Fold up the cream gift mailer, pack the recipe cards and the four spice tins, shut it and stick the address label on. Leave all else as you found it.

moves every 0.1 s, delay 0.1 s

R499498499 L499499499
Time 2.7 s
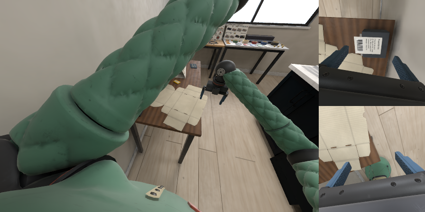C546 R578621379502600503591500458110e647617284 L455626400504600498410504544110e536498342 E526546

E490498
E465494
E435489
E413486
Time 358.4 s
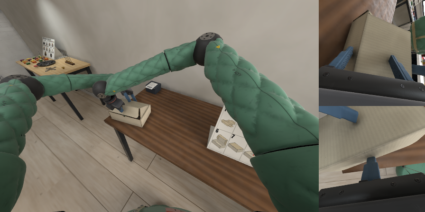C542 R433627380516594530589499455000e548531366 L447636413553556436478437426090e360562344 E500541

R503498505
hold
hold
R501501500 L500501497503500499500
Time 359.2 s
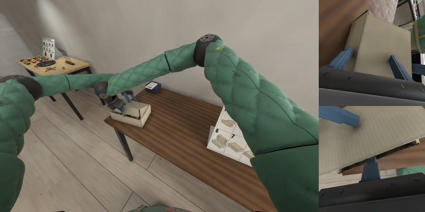C542 R434630381516594530589499455000e548533366 L447636413554559440476443422090e357562341 E500541

R500510496 L500502496507500498500
R500508496 L500502497506500499500
R500507496 L500501497505500499500
hold
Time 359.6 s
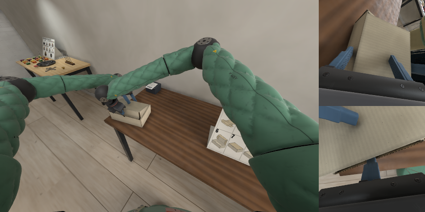C542 R433634379516594531589499455000e546535367 L447637413556563446474451417090e354562339 E500541

L500500498501500500500
hold
hold
R500498496 L501500499501500500500
R499496493 L501501499503500500500
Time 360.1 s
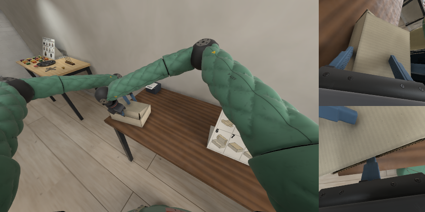C542 R433635378516594531589499455000e546535367 L447637413557563447474453416090e353562338 E500541

R499491492 L500502498505500499500
R500487492 L500502498508501498500e499503499
R501484494 L500503498510500497500e496503496
R503484498 L500503498510500497500
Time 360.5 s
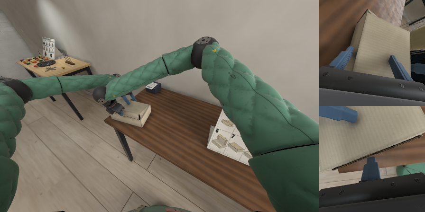C542 R432631376516594531589499455000e546532366 L447638413558566452472461412090e350561336 E500541

R505488506 L500503498510500497500
R508496512 L501503498509500497500
R508502516 L501501499506500498500
R507507515 L501501499
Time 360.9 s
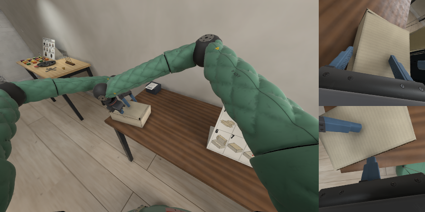C542 R435629379516594531589499454000e549532367 L447640413561569461471473408090e347563333 E500541

R504505510 L501502499
R502501503
hold
hold
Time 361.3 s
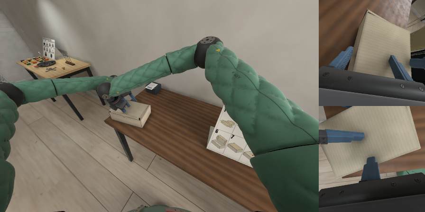C542 R436632383516594531589499455000e549533367 L446640413561569461471473408090e347563333 E500541

R501503500
R502508501
R502510500
R502510500
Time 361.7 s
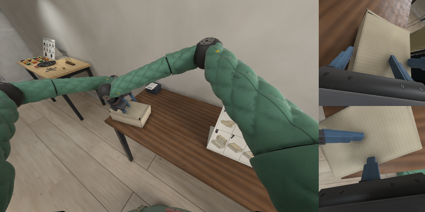C542 R436633383516594531589499455000e549535367 L446640413561569461471473408090e347563333 E500541

hold
hold
R501502500
hold
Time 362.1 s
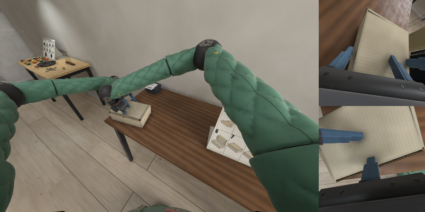C542 R436635383517594531589499455000e549536367 L447641413561569461471474408090e347563333 E500541

hold
R501505500
R502509500
R502511500
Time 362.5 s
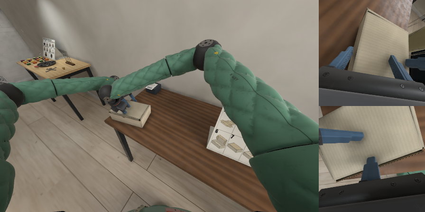C542 R436636384516594531589499455000e549536368 L446641413561569462471474408090e347563333 E500541

R501512500
R501513500
hold
hold
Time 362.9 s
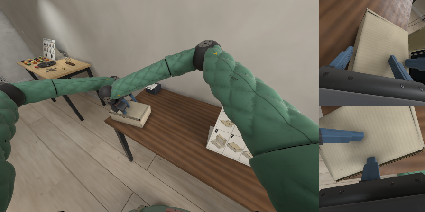C542 R435636384517594531589499455000e548537368 L446641413561569462471474408090e346564334 E500541

R501506500
R501500500
R501495500
R501491499
R501491498
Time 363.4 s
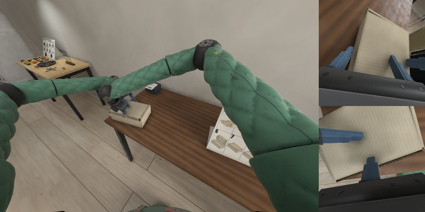C542 R436635384517594530589499455000e549535367 L446641413561569461471474408090e347563333 E500541

R501494497
hold
hold
R499500492500496500500 L501497499496500501500
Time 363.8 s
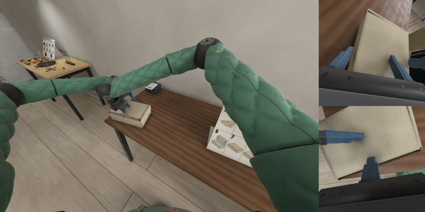C542 R436633383516594531589499455000e550534367 L447640413561569461471474408090e347563333 E500541

R497501484500492500500 L501496499492500503500
R496503481500490500500 L502494501488500504500
R497506482500489500500 L502492502486500505500
R499509489500493500500 L503493502485500506500
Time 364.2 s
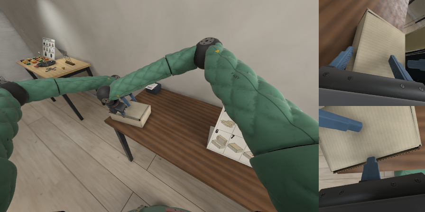C542 R434634377513594532594499465000e549535367 L447639413558566452473461412090e352563337 E500541

R501509496 L503494502485500506500
R501507500 L502495502486500505500
R501505501 L502495502487500504500e525505518
R501502502 L502495502489500504500
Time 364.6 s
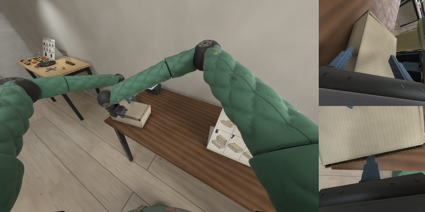C542 R434638375512594533595499469000e548537367 L447638414554558439477441423090e360563343 E500541

R502499504 L502496501492500503500
R503500505 L501498500495500502500
R503500505
hold
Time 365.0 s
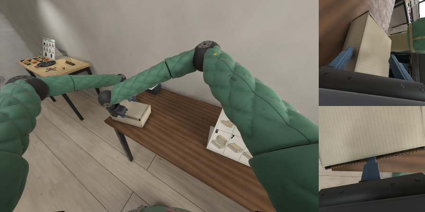C542 R434639377511594533595499469000e549537367 L447637415552553433479432430090e363563346 E500541

L501499498499501500500
hold
hold
R502497502495500502500 L501499496
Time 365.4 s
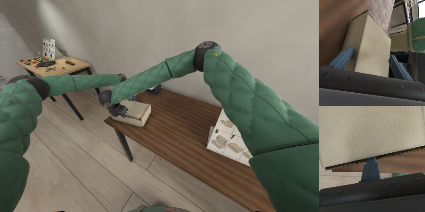C542 R435639377511594532595499469000e549537367 L447637415552553433479432430090e363563346 E500541

R502497503490500504500
R503497505489500504500
R503497505490500503500
R503494505494501502500
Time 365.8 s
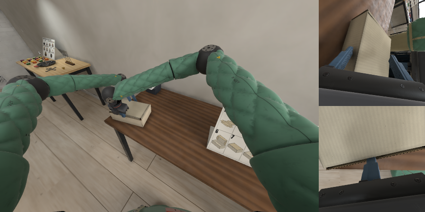C542 R435638377507598518595499470000e555543368 L447637415552554433479433429091e363563346 E500541

R503492504
R503489504
R503489504502500500500
R503493504
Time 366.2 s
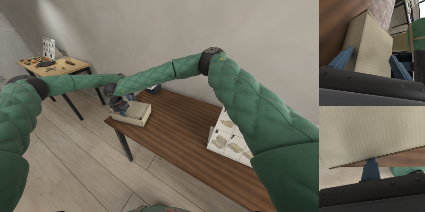C542 R435635378505599514595499469000e557542368 L447637415552554434479433429091e363563345 E500541

R502497502
hold
hold
R502494501502498500500
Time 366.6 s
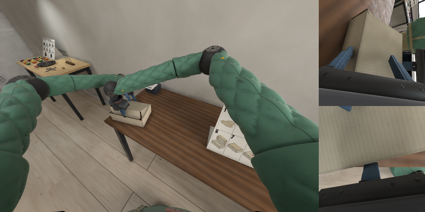C542 R435634379505599515595500469000e557542368 L447637415552553433479432430090e363563346 E500541

R503490501503496499500
R503487503503497499500
R502485504504499499500
R503485504505500499500
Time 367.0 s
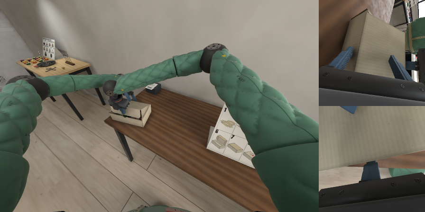C542 R436631380506598518596500473000e557538368 L447637415552553433479432430090e363563346 E500541

R502486502505500498500
R500488496505500498500e490490498
R498488490505500499500
R494488484505500499500 L501499498499498501500
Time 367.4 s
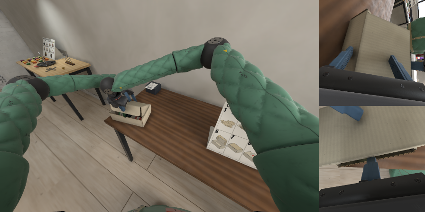C542 R436626379508597525596499473000e555531366 L447637415552553433479432430090e363563346 E500541

R491488480505500498500 L502499499497496501500
R488489475505500498500 L501498499496497501500
R486489473505500499500 L501498500495499502500
R485489472504500499500 L502497501494500502500
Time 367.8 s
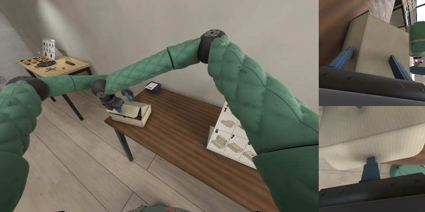C542 R431622370510594532596499473000e547526365 L447637415554551433482429432090e363564346 E500541

R485490472503500499500 L503496502494500502500
R488493478503501500500 L502496502495500502500
R491496484502500500500 L502497502496500502500
R496497491
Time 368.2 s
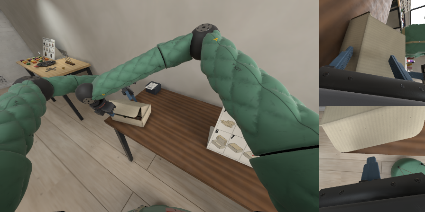C542 R425619360511592537596500472000e539523363 L448636416552547429484423438090e367565348 E500541

hold
hold
hold
L495491507
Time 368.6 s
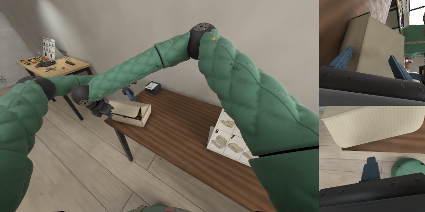C542 R424619359511592537596499473000e539523363 L448636416552546428485422439090e367565348 E500541

L488483516500500500496
L479475519499498499500
L471472514498496497487e502498501
L464474501498493495500e484498489
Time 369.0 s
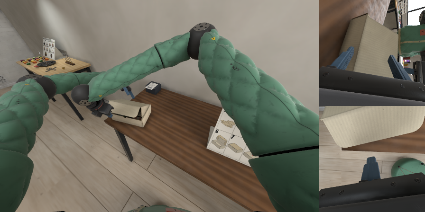C542 R424619359511592536596499473000e539523363 L439627423555544429485422440077e367563348 E500541

L461478488497490494490e470503479
L459484479496488493500e463507473
L460487477495488493489e464508470
L462488477495488493500e466509469
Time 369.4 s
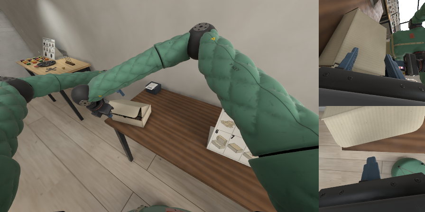C542 R424619359511592537596499473000e539523363 L422621416570534437487420442056e349561335 E500541

L463487478495488493491e468507467
L464493474495487492500e467510463
L468501469495486492492e467513459
L475507466495485492500e470515460
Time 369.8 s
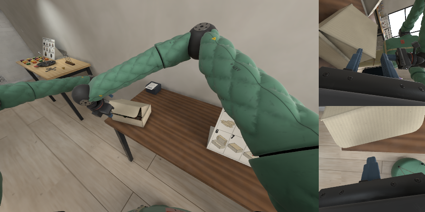C542 R425618359511592536596499473000e540523363 L407618405584522450489417445039e332563316 E500541

L481511464494485491493e473514458
L488516463494486491500e478515462
L493517466495486492500
L502511476497491495500
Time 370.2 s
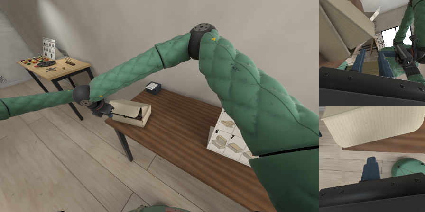C542 R425619360511592537596499473000e540523364 L401626389595507469489414450032e320568296 E500541

L509505486498496497500
L510500494
L504499498500499500503
L501498499
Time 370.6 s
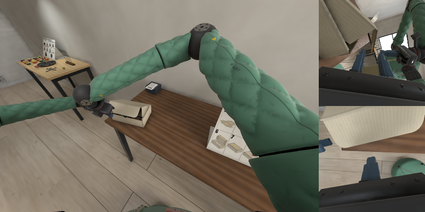C542 R425619360511592536596499473000e540524364 L404628386596504473489414451035e318569292 E500541

L500498498500500500495
hold
hold
hold
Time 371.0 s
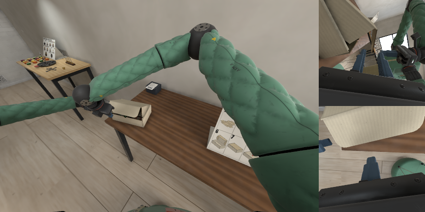C542 R425619360511592537596499473000e540523364 L404628386596503473489414451030e318569292 E500541

hold
hold
L513497494499500501500
L525496489497499501492
L528496488497499501500
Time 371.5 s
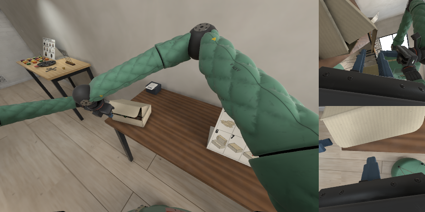C542 R425619360511592537596499473000e540523364 L407628384596504473490413452030e318569291 E500541

L521497490498500501500e503500507
L512498494
hold
hold
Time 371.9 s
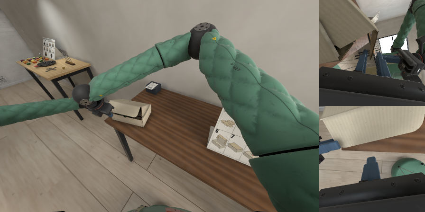C542 R425618360511592537596499473000e540523364 L414626381596504473491412454022e317568292 E500541

hold
L501498499
hold
hold
L501498499500500500494
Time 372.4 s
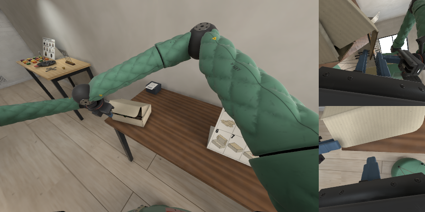C542 R425618360511592537596499473000e540523364 L414626381596504473491412454022e318568292 E500541

hold
hold
L501499499500500500494
hold
